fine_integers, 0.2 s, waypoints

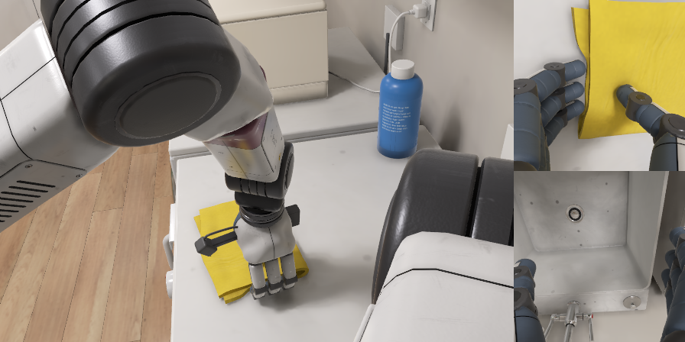R 507 22 547, 0 0 -100, 0 100 0, 126, tips 0 -75 145, 23 74 147, 0 74 147, -23 74 147. L 446 467 322, -4 19 -98, -21 96 20, 32, tips 0 26 145, 23 -22 147, 0 -23 147, -23 -22 147. Camera 430 -74 901, 3 81 -58, 99 -11 -9
50714,2228,54672,-40,31405,17,12610,0,-7530,14509,2303,7362,14674,0,7362,14675,-2303,7362,14675,44602,46721,32200,3365,-30870,-3070,3193,0,2647,14501,2303,-2200,14695,0,-2316,14674,-2303,-2238,14690

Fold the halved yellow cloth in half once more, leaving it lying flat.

50723,2225,54690,-38,31404,16,12610,0,-7528,14510,2303,7360,14675,0,7360,14675,-2303,7360,14675,44510,47154,32203,3357,-30825,-3209,2324,0,2150,14501,2303,-1606,14696,0,-1829,14673,-2303,-1642,14690
